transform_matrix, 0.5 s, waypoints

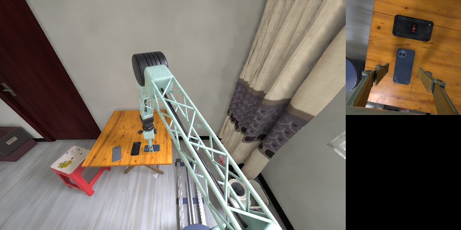R 728 408 731, 0 0 -100, 99 11 0, 108. Base. Camera 65 210 1644, 77 0 -63, 0 -100 0
matrix: -0.105 0.994 0.000 0.728 0.994 0.105 -0.001 0.408 -0.001 0.000 -1.000 0.731; gripper: 0.108
base: 0.000 0.000 0.000

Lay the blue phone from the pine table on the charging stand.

matrix: -0.098 0.995 -0.001 0.729 0.995 0.098 -0.003 0.409 -0.002 -0.002 -1.000 0.723; gripper: 0.091
